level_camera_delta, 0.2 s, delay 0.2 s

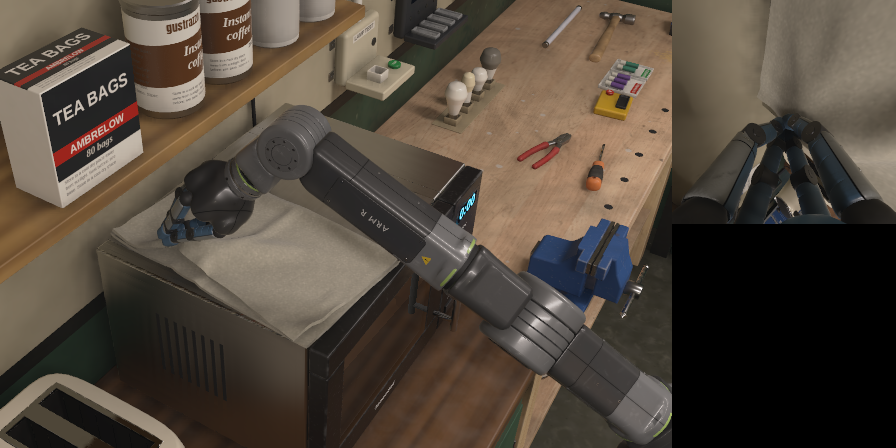R -199 754 933, -67 72 19, 29 49 -82, 0, tips 0 -7 150, 10 -3 150, -1 8 152, -6 0 152. Camera 1093, 2 62 78, 100 -3 0

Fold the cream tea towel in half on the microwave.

R496501490500500500500t500520488i472503482m501468482r530500483
